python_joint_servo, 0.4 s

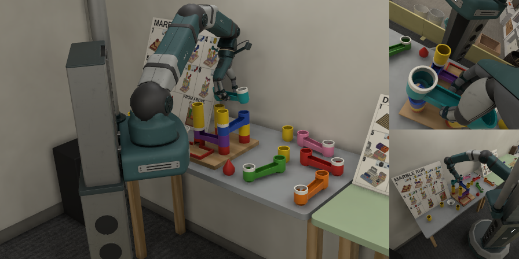R joints -58 54 61 93 -147, 377 441 195, 31 -12 -94, -84 -51 -21, 26, tips 15 25 124, 21 65 125, 4 67 126. Torso joints 605. Base. Camera -5 -1346 855, 12 91 -40, 99 -16 -6
arm.servo_j([-1.004, 0.950, 1.057, 1.630, -2.568])
arm.gripper.move(0.026)
arm.move_thumb(0.015, 0.025, 0.124)
arm.move_index(0.021, 0.065, 0.125)
arm.move_middle(0.004, 0.067, 0.126)
torso.move(0.605)
base.move(0.000, 0.000, 0.000)

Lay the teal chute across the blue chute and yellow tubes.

arm.servo_j([-1.006, 0.970, 1.058, 1.622, -2.594])
arm.gripper.move(0.011)
arm.move_thumb(0.015, 0.041, 0.120)
arm.move_index(0.020, 0.055, 0.122)
arm.move_middle(0.004, 0.059, 0.123)
